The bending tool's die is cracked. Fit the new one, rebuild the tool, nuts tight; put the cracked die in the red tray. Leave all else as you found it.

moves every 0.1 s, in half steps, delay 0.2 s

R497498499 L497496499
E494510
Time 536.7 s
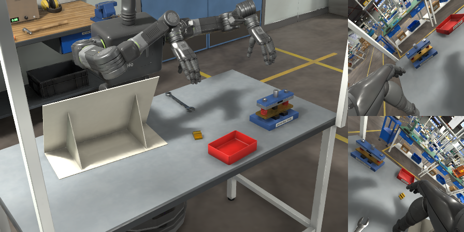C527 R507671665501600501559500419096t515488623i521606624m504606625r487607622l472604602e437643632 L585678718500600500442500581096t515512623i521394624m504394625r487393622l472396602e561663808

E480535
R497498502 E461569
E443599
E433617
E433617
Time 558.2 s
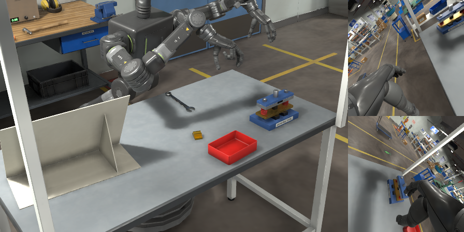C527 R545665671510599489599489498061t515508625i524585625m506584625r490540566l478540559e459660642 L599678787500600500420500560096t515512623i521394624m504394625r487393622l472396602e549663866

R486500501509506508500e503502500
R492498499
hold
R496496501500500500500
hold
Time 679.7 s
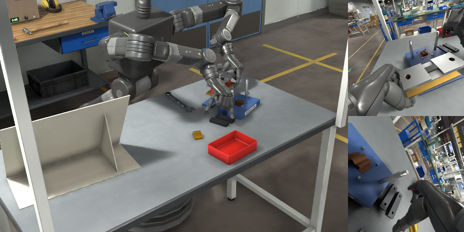C527 R537708655479594472581501442071t515488623i515606624m506543574r490540566l479539560e462635647 L556712730475591467420499560032t516487625i515424625m506455563r490456556l478458551e569650835

R501430504t500512501i500488501e490462510 Lt502487498i501513498
R517406522505500494500t500513501i500486497e492458513
R537406545514500489500i500489493e508464521
R557436572522500483500i501489485
R573476593527500480500t500501497i501489486
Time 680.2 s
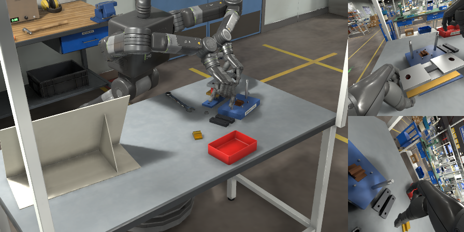C527 R539695658482595474581500442048t515502627i515589623m506543574r490540566l479539560e461629649 L555712730475591467420499560032t516487624i514424625m506455563r490456556l478458551e569650835

R580506603530500477500t500505493i500496493e562520529
R573526597529500478500t500510485i500497497
R550558570521500484500t500510484
R525588536513500490500t500507494i500499499
R508584511t500505501i501493498m500500498r500500498l500501498
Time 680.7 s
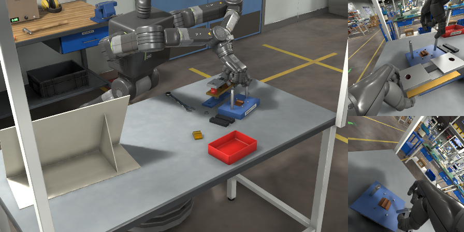C527 R558693682498600497581500442032t516513614i516577608m506543574r490540566l479539560e472630655 L556712730475591467420499560032t516487624i514424625m506455563r490457556l478458551e569650835

R500562500t500501498i500499500m500501500r500500499l500501500e510532497
R497544500t499500498i500497499l500500499e508518501
R496538501t500505497i501496499m500500498r500500498l500500498
R496534501t501500498i500503500m500500501r500500501l500500501
R497530500t501499498
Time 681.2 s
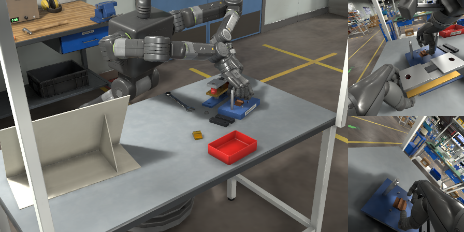C527 R560711684500600501581500442025t515518609i517573607m506544574r490540565l479539559e477640656 L556712730475591467420499560032t516487624i514424625m506455563r490456556l478458551e569650835

R497518500
hold
R497498500
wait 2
Rt500505500i500495501
R496498501
